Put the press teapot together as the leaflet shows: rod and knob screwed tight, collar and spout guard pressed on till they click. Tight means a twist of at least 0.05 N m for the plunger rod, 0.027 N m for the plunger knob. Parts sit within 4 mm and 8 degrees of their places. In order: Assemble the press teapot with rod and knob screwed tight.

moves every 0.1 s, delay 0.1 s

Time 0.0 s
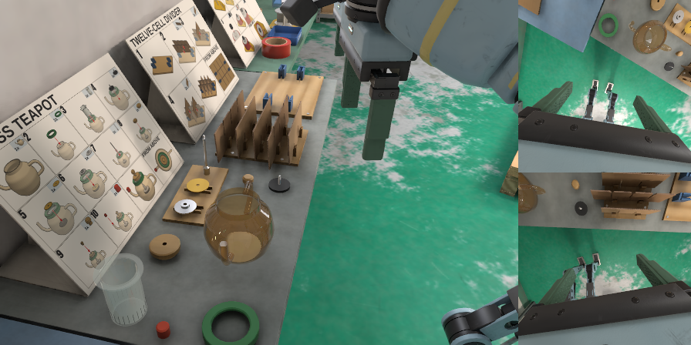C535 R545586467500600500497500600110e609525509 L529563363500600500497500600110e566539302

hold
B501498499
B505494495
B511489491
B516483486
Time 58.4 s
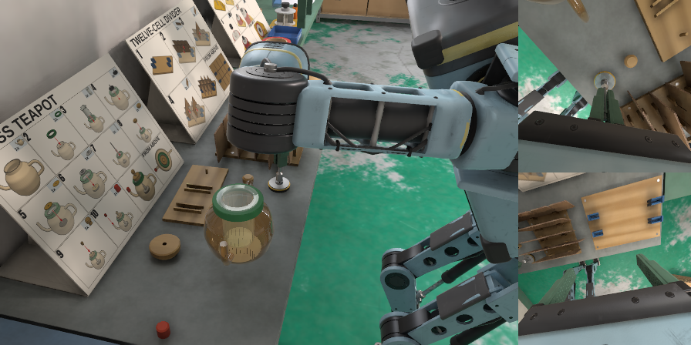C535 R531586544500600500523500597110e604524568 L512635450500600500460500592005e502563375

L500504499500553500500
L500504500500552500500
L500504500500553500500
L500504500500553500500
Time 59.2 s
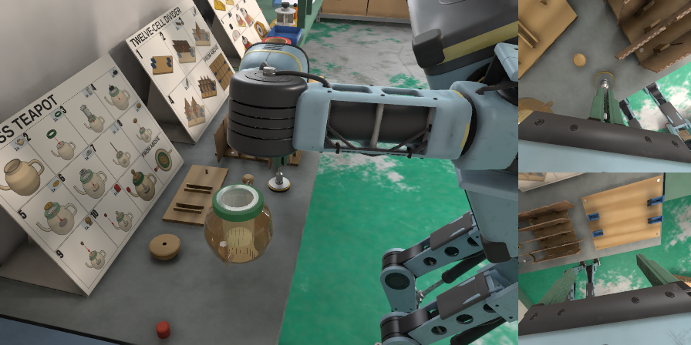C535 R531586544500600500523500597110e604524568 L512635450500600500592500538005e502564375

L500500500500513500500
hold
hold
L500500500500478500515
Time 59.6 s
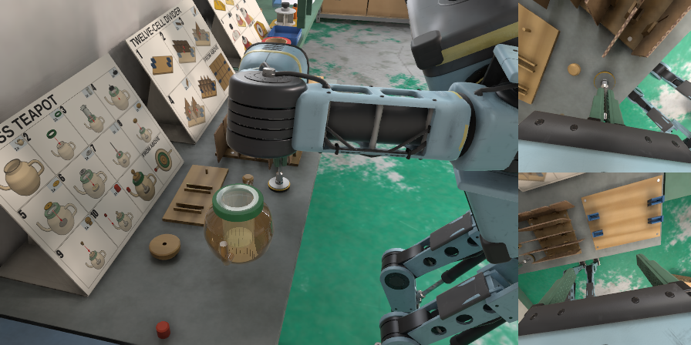C535 R531586544500600500523500597110e604524568 L512635450500600500599500515005e502564375

L500500500500456500511
L500500501500449500500e500498501
L500500501500448500500e500497501
L500500500500448500500e500497500
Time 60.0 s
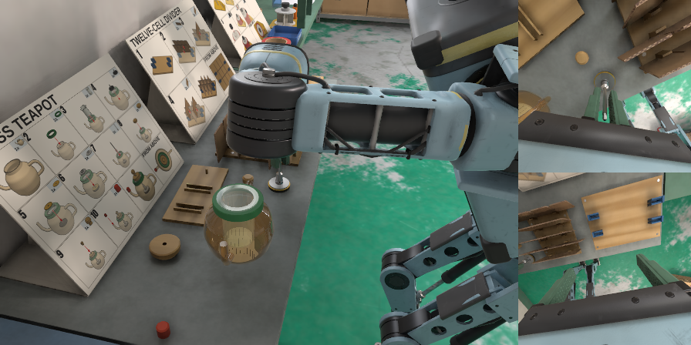C535 R531586544500600500523500597110e604524568 L512635450499600500578500563016e502564375

L500500500501448500500e500498499
L500500500501449500500e500498498
L500500500500449500500e500499500
L500500500500448500500e500499500
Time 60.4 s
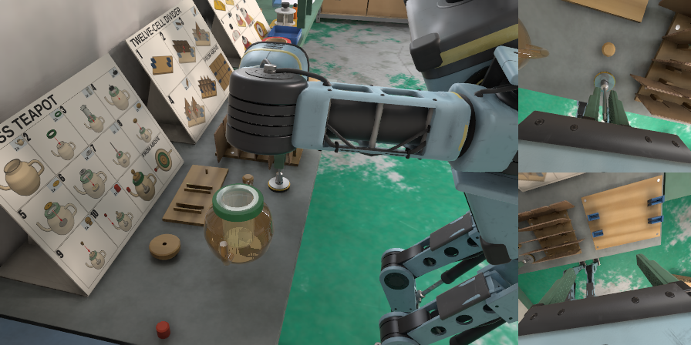C535 R531586544500600500523500597110e604525568 L512635450499600500511500599016e502563375

L500500500500448500500e500498499
L500500500500448499500e500499500
L500500500500449500500e500498499
L500500500500449500500e500498499
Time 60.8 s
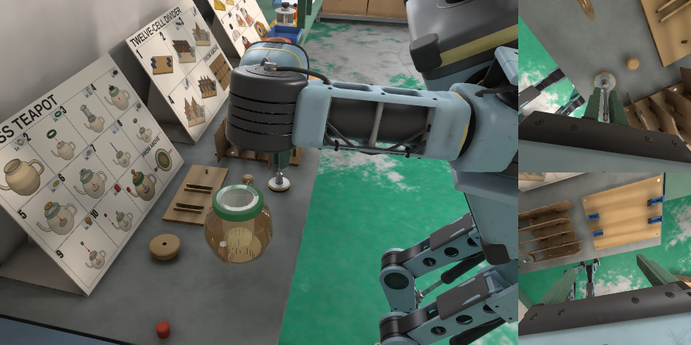C535 R531586544500600500523500597110e604525568 L512635450500600500437500578016e502563375

L500500500500448500500e500498499
Re500496500 L500500500500448500500e501498501
L501500500500448500500e501496501
L500501500500448500500
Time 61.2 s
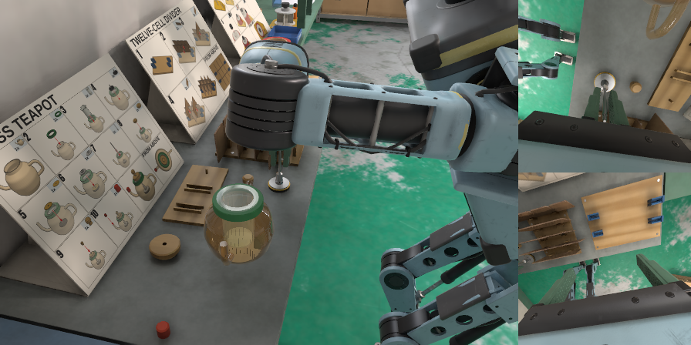C535 R531586544500600500523500597110e604524568 L512635450500600500401500510016e502562376

L500501500500448500500
L500500500500449500500
L500499500500449500500e500496500
L500500500500448500500e500496501
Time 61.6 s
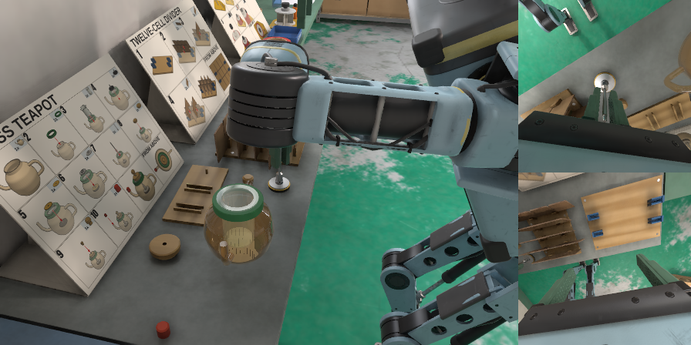C535 R531586544500600500523500597110e604523568 L512635450500600500422500437016e503561376

Re500500500 L501500500500448500500e501497501
L500498501500449500500e501495502
L500500500500449500500
L500502499500448500500
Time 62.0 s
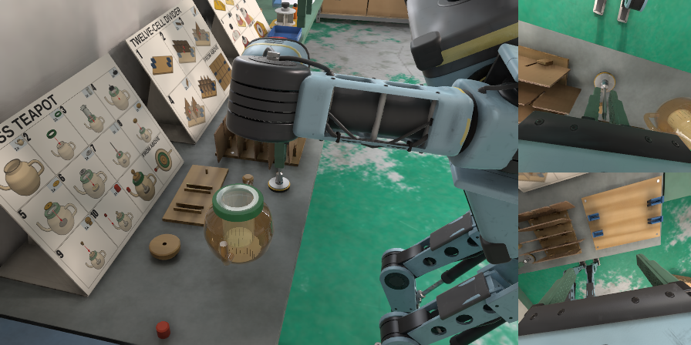C535 R531585544500600500523500597110e604524568 L512635450500600500490500401016e503559376

L499500500500448500500
L500499500500448500500e501495503
L500500500500452500500e501494503
L500500500500470500500
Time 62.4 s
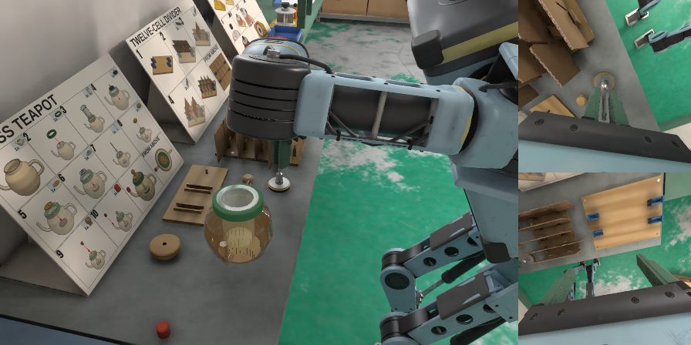C535 R531586544500600500523500597110e604523568 L512635450500600500564500423016e503559376

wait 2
L500500500500500500500
hold
L500501500500500500484
hold
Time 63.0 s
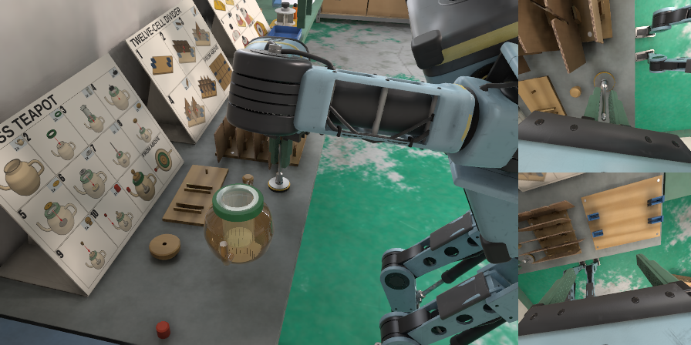C535 R531586544500600500523500597110e604524568 L512635450500600500582500442016e503558377

L500500500
hold
L500500500500501500500
L500502500500508500500
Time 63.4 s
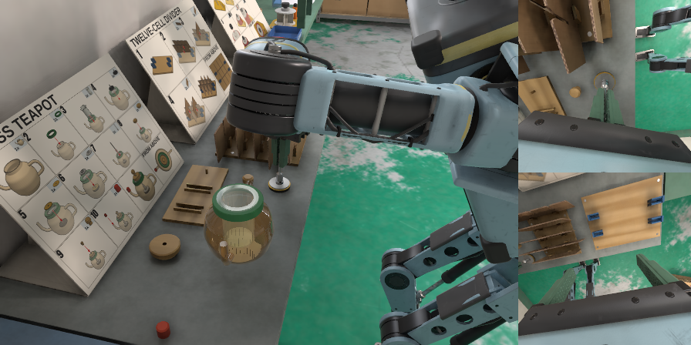C535 R531586544500600500523500597110e604524568 L512635450500600500582500442005e503558377

L500503500500518500500
L500503500500533500500
L500503500500546500500
L500503500500552500500
